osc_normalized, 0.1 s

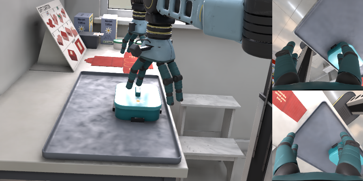R 379 -273 125, 0 0 -100, -70 71 0, 112, tips 18 -66 131, 19 66 131, -19 66 131, -19 -66 131. L 360 189 150, 0 0 -100, 71 -71 0, 112, tips 19 67 131, 19 -66 131, -19 -66 131, -19 66 131. Base. Camera 447 908 422, -6 -93 -36, -100 4 6

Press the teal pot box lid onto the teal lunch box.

done
